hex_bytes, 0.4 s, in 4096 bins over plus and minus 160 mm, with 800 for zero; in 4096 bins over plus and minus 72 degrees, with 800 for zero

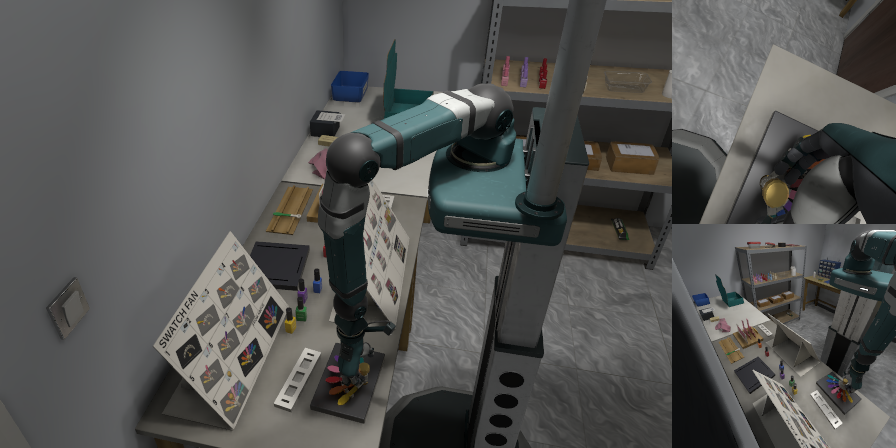R 41 1103 885, 36 80 48, -48 60 -64, 46, tips 15 17 124, 23 78 125, 6 78 125. Base. Camera 1193, -2 60 80, 100 3 0

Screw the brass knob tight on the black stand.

8017EE8017FE4EA3E983A800800800800800800800800800800800800
